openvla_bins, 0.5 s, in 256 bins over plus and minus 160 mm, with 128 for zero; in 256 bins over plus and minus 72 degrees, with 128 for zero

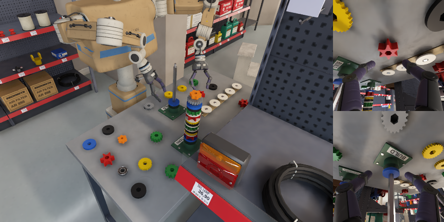R -24 -87 1100, 48 75 47, 25 -62 74, 74, tips 0 -45 146, 0 45 147. L 200 -141 1237, 6 98 18, 99 -8 11, 60, tips 0 39 146, 0 -38 147. Base. Camera 754, 1 -76 -65

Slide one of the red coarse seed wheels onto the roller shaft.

116 174 85 128 131 130 149 128 128 128 128 128 128 128 128 128 128 128 128 122 128 128 128 128 128 128 128 128 128
